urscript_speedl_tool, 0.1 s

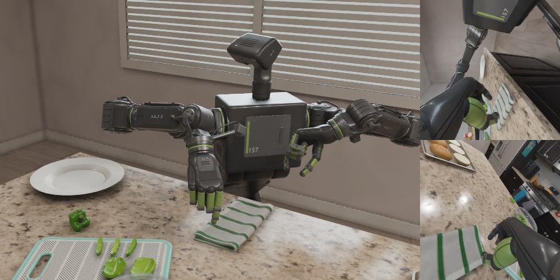R 17 500 885, 2 100 1, 21 0 -98, 17, tips 15 24 124, 15 70 125, 6 44 74, -10 41 66, -21 39 59. L 238 455 1052, -44 74 -50, 80 8 -59, 18, tips 15 -24 124, 15 -70 125, 7 -43 74, -10 -40 66, -22 -39 59. Camera 571, 1 34 94, 100 -3 0

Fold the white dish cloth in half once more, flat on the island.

speedl(in_tool([0.003, 0.020, -0.003, 0.11, 0.01, 0.66]), a=5) # right
rq_move(209) # right
set_thumb([0.000, 0.000, 0.000]) # right
set_index([0.000, 0.000, 0.000]) # right
set_middle([0.000, 0.000, 0.000]) # right
set_ring([0.000, 0.000, 0.000]) # right
set_little([0.000, 0.000, 0.000]) # right
speedl(in_tool([0.042, 0.178, -0.144, 0.00, 0.00, 0.00]), a=5) # left
rq_move(208) # left
set_thumb([0.000, 0.000, 0.000]) # left
set_index([0.000, 0.000, 0.000]) # left
set_middle([0.000, 0.000, 0.000]) # left
set_ring([0.000, 0.000, 0.000]) # left
set_little([0.000, 0.000, 0.000]) # left
